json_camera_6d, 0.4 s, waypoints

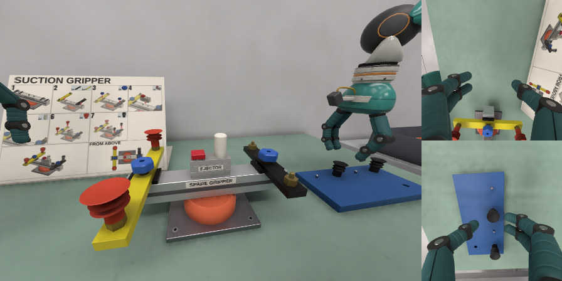R 327 20 338, 0 94 34, -17 -34 93, 44, tips 0 -31 145, 12 30 147, -12 30 146. L -311 5 193, 0 94 34, -16 -34 93, 69, tips 0 44 145, 12 -43 147, -12 -43 147. Base. Head -24 20. Camera 228, 0 -94 -34
{"right": {"position": [0.327, 0.020, 0.338], "rotation": [-0.986, 0.057, -0.155, -0.165, -0.338, 0.927], "gripper": 0.044, "thumb": [0.000, -0.031, 0.145], "index": [0.012, 0.030, 0.147], "middle": [-0.012, 0.030, 0.146]}, "left": {"position": [-0.311, 0.005, 0.193], "rotation": [-0.987, 0.055, -0.153, -0.163, -0.339, 0.926], "gripper": 0.069, "thumb": [0.000, 0.044, 0.145], "index": [0.012, -0.043, 0.147], "middle": [-0.012, -0.043, 0.147]}, "base": [0.000, 0.000, 0.000], "head": [-0.420, 0.350]}

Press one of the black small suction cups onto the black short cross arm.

{"right": {"position": [0.326, 0.032, 0.343], "rotation": [-0.986, 0.057, -0.155, -0.165, -0.341, 0.925], "gripper": 0.050, "thumb": [0.000, -0.034, 0.145], "index": [0.012, 0.033, 0.147], "middle": [-0.012, 0.033, 0.146]}, "left": {"position": [-0.311, 0.005, 0.193], "rotation": [-0.986, 0.059, -0.155, -0.165, -0.337, 0.927], "gripper": 0.070, "thumb": [0.000, 0.044, 0.145], "index": [0.012, -0.043, 0.146], "middle": [-0.012, -0.043, 0.146]}, "base": [0.000, 0.000, 0.000], "head": [-0.420, 0.350]}
